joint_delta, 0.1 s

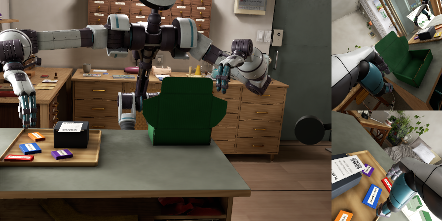R joints 105 71 -76 74 96 -55 -17, 806 -616 983, 0 0 -100, 96 28 0, 100, tips 21 -2 153, 30 118 155, 6 118 154. L joints 63 54 -23 125 68 -64 7, 674 186 1066, 26 -23 -94, -70 62 -34, 30, tips 21 -33 153, 30 -83 155, 6 -84 154. Torso joints 436. Base. Camera 2173 -510 1361, -93 27 -24, 27 96 6

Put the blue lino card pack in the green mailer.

R465494500502500535495499t500500500i500500500m500499500 L500500500500500500500499t500500500i500500500 B500500500
